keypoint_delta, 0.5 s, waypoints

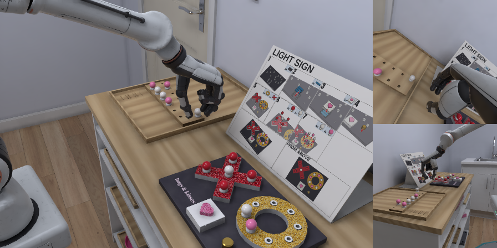R 34 532 894, 0 100 -1, 90 0 44, 31, tips 21 40 177, 33 92 178, 9 92 177, -14 57 93, -30 55 84. Base. Camera 639, 0 54 84, 100 0 0

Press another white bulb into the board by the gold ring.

R503522595504501504495500502t499501499i500500500m500500500r500500499l500500500 B501500500
